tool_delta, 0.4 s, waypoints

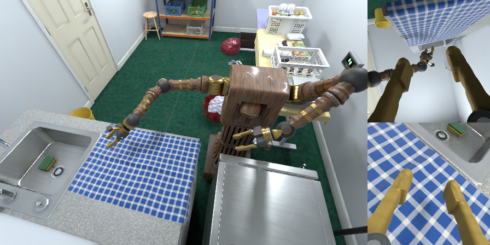R -461 806 495, -79 56 -27, -32 0 95, 45. L 232 713 415, -86 51 2, -2 0 -100, 50. Camera 1796, -3 79 61, 100 4 0

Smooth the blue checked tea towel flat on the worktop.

R502472480493503505500 L500500500
